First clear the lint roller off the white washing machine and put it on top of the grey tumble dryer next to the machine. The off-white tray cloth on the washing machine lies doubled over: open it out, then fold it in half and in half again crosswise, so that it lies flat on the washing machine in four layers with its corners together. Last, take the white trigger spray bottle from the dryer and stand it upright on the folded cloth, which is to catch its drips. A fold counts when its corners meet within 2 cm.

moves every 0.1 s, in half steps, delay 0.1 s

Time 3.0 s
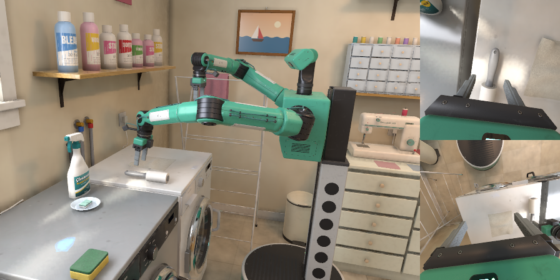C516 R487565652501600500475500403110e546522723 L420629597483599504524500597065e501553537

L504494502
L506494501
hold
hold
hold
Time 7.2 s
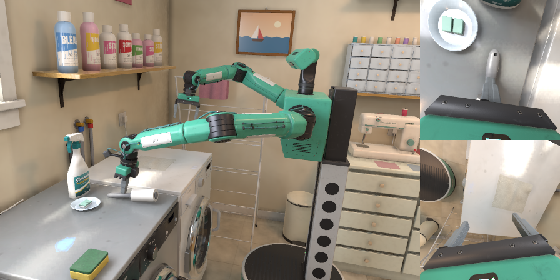C516 R468589658485599500402485486101e542527721 L413644545481598505524500597000e509565515

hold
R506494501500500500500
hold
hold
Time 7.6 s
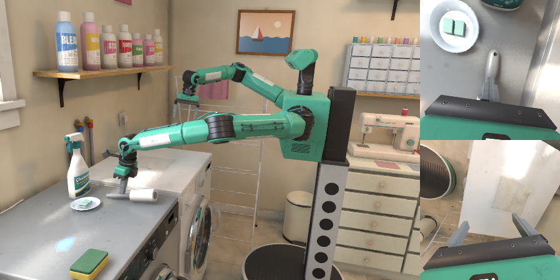C516 R468588657486599500403486478101e543527722 L412643544481598505524500597000e509564514

R492512503498516502494 L508484501500500498540
R482524504498532504495 L510464501500500498529
R479528506496538504500 L513444505e504472496
R479526506497538506500 L521438510500500500481e509466491
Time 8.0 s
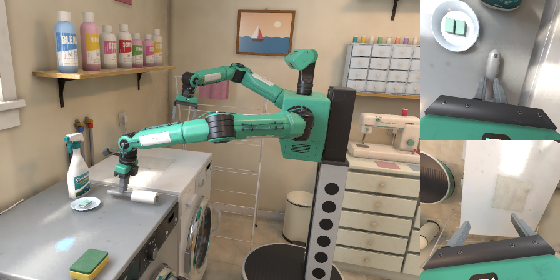C516 R466591657485599501402485490096e542528721 L413640544482598505524500597028e510563513

R481526506497536506500 L533440523500500502500
R480528504497536506503 L546446535500500502509
R480526504496538504500 L560464550500500502500
R480526504494538505500 L569482563500500502518
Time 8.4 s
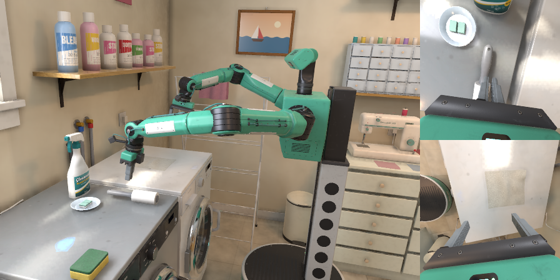C516 R460597658481598503404481519099e540530718 L420628549481598505524500597009e515555508

R480526502493536507500 L572490571502500502500e515482486
R480526502493536507500 L574492572502500502511e509482493
R482526502491536507500 L576492572e506486497
R482526502491536507500 L576492570500500502510e504488500
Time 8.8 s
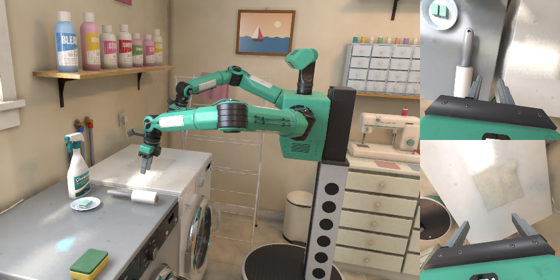C516 R455603658479598505414479546099e538532715 L435625563479598505524500597038e519551503

R480524502491534507500 L574492570e500486504
R482526500489536507497 L574492570502502502509
R482526500489536507500 L570494569502502502500
R482526500491536507500 L565492563500500502504
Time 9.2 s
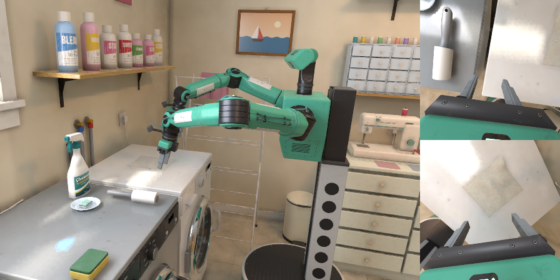C516 R451609658475597503431480569096e536536713 L451624578477597506524500597057e520548503

R482524502491536507500e490512481 L551494547
R482526502491536507500 L536496532
R482524500491534507500 L518498516
R482528500491536507500
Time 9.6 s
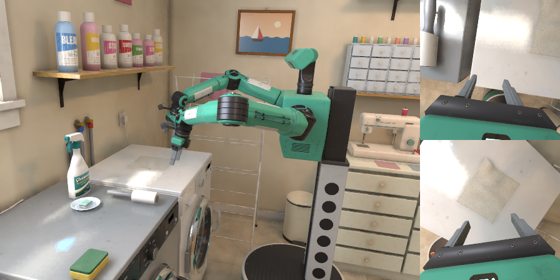C516 R446615658472596504454483587096e534538710 L462623588476597506524500597061e519546505

R482524500491536509500 L502498502
R482526500489536507500
R482524502489536507500 L504496502500500502500
R482524504491536507500
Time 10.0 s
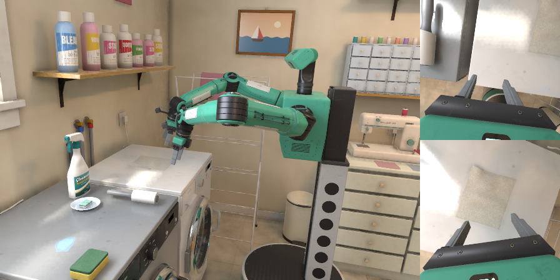C516 R441622657468595505481488597096e532542707 L463624589476597506524500597061e519546505

R484524502491534507500 L502498500
R484526500491534507497
R482524502491534507500
R484520502493532507500
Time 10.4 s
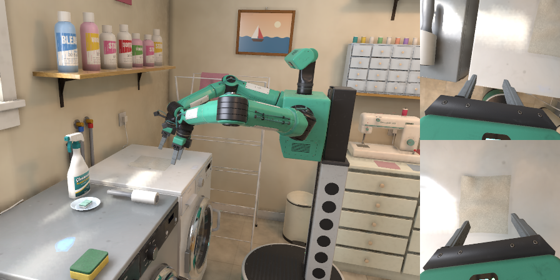C516 R437628658465593507508495600093e530546703 L463624588475597506524500597061e519546505

R492512503494520505500
hold
hold
hold
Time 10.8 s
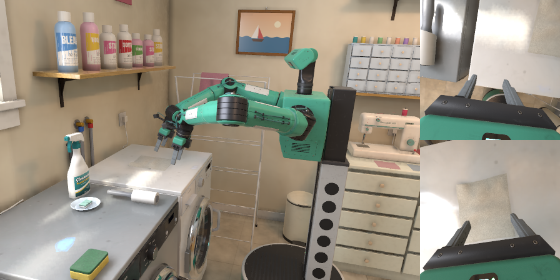C516 R434631658464593509524500597093e529549701 L463624588475597506524500597061e519546505

hold
L502498502
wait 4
R506496501
hold
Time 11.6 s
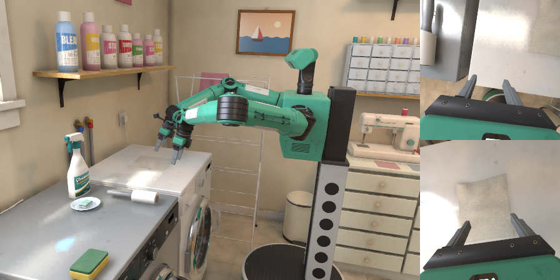C516 R434631658464593509523500597093e529548701 L463624589475597506524500597061e519546505

hold
hold
R496520500
R490542497
R485558496e488566479
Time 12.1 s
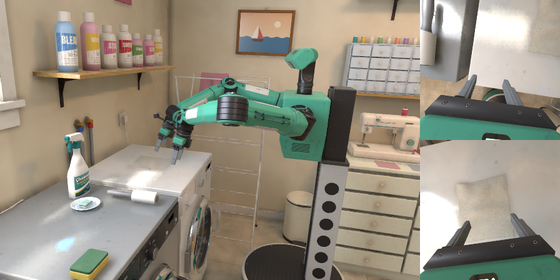C516 R434632658464593509523500597093e529549700 L463623589475597506524500597061e519546505

R485562496502498500500e487574475
R492552499
R498538500
R500530502
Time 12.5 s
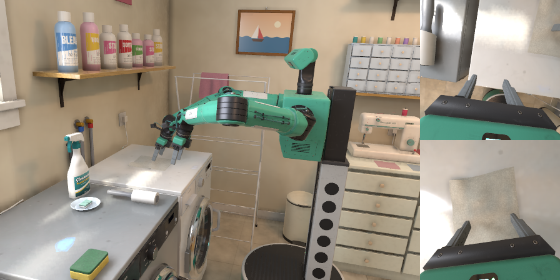C516 R431646657464593509523499597093e527562696 L463624589475597506524500597061e519546505

R502528502
R502514502
hold
hold
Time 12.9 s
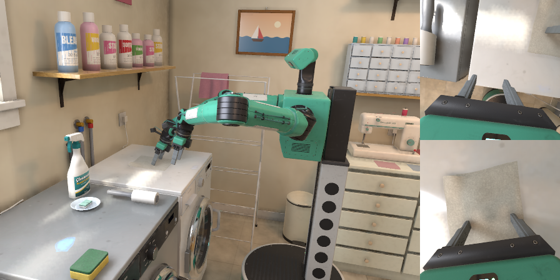C516 R430651657464593509523499597093e526566695 L463623589475597506524500597061e519546505

R521502512
R539502524
R548502533
R550502535e510484553
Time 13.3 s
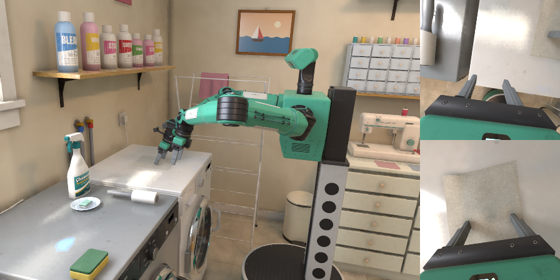C516 R435651660463593509523499597093e527562700 L463624588475597506524500597061e519546505

R552502535e512490557
R552502535e514490555
R552502535 Le498492504
R550502535
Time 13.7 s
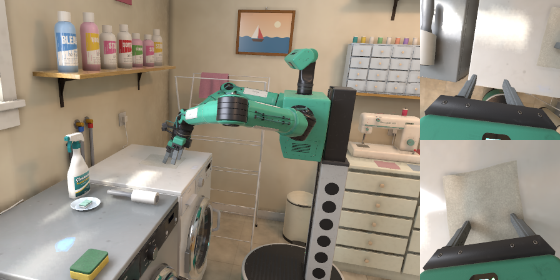C516 R445651667463593509523499597093e530557712 L463624589475597506524500597061e519546505

R550502533
R550502533e517500548
R552502535e520510556
R552502537e522504552 L503498506
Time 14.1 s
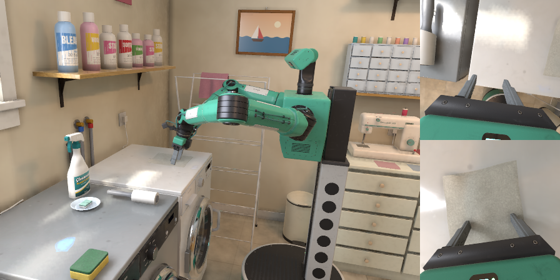C516 R456651673463593509522499597093e534553723 L463624588475597506524500597061e519545505

R550502535e521494542 L511498523
R550502533e520494538 L519500546
R550502533e523504544 L526502572
R550502535e526516550 L534504591
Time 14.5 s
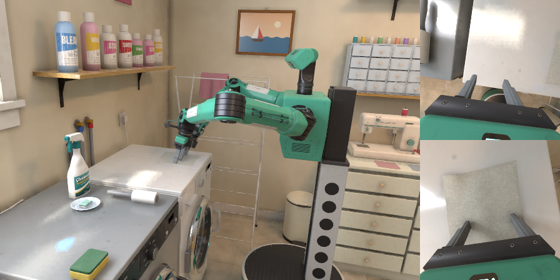C516 R466650680463593509522499597093e540551733 L465624595475597506524500597061e517544509

R546502533e525516546 L537504599
R539500526e519504530 L537504599
R524484515e514490517 L537504599
R507466507500502498493e509482507 L537504597502500502500
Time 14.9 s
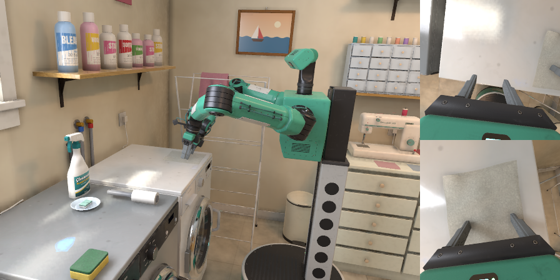C516 R474650686464593509522499597093e545552743 L473625617475597506524501597061e508541525

R490448515500500496494e511478509 L537504601
R475446531499500494485e511482509 L537504599
R459462549497500490500e507500509 L539504600
R450486560497500488489e498518504 L537508599
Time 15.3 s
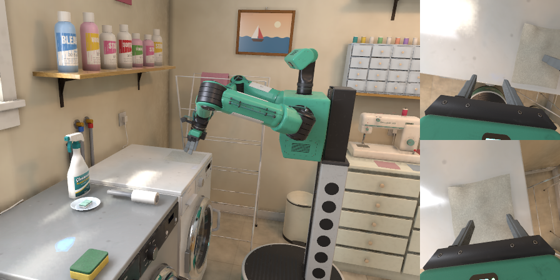C516 R470640691467594509523499597074e548548745 L481627638475597506524500597061e502540545

R448496560497500488500 L535510601500500502500
R454498553497500490496 L531514599
R464498542499500492500 L531518597
R477498527500500496500 L531520599e503520600
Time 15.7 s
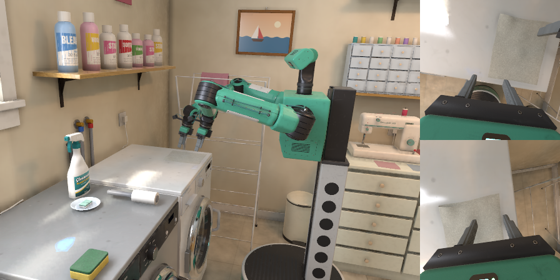C516 R459640703475597506523500597060e548552746 L489630660474596506524500597061e499542567

R491496511 L529524595
R500496504 L527526596
R502498502500500500500 L524530590
L521528582e517536581
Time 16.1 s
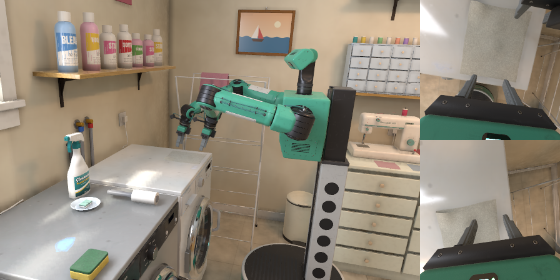C516 R457640706477597506523500597060e547553745 L495636682474596506524501597061e501548589

R502498498 L515522565e517526563
L511514545e513522543
L506506519e506514519
L502500504
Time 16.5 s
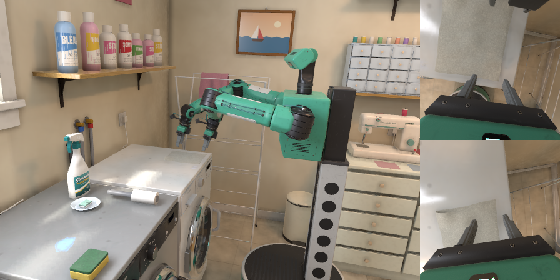C516 R457640706477597506523500597060e547553745 L498641695474596506524500597061e504554604

hold
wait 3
L502498496
L499498494
hold
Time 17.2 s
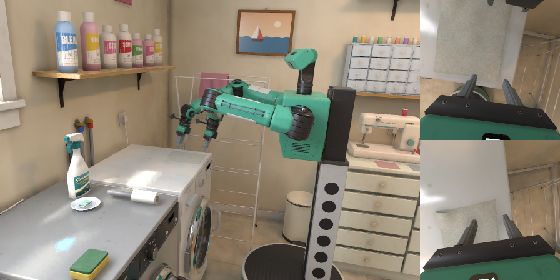C516 R457640706477597506523500597060e547554745 L498641695474596506524500597061e505554604

hold
hold
R487516493500500500495 L494516505500502502497
R473534491500500502493 L487532509
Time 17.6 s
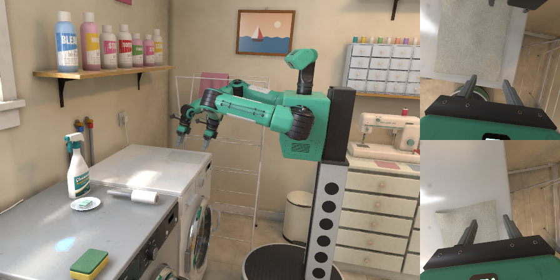C516 R457640706477597506523500597060e547554745 L497641695474596507524500597060e504554604

R475540491 L489538509
R483534492 L492532505
R493528495 L500526500
R500524496 L502522498e503512510
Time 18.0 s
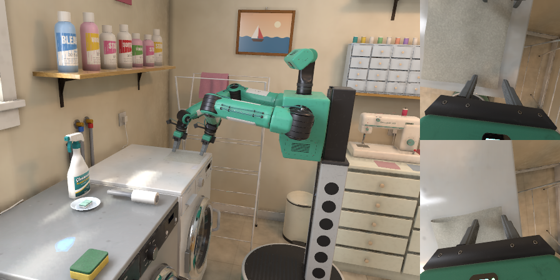C516 R451649705476597506523500597053e543560741 L495649697474596507525500597058e505560607

R502514498 L502512498e503506508
Le500510504
hold
hold
